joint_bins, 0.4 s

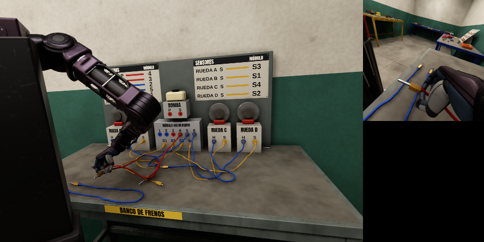R joints -46 37 11 112 85 -67 -58, 135 -219 56, -36 27 -89, 61 80 0, 0, tips 14 29 90, 16 45 91, 5 38 52, -9 36 47, -18 35 43. Torso joints 885. Base. Camera -688 -199 423, 88 -41 -22, -44 -90 -7

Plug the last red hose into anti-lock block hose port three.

122 158 115 129 143 127 104 0 128 128 128 128 128 128 128 128 128 128 128 128 128 128 128 128 128 128 128
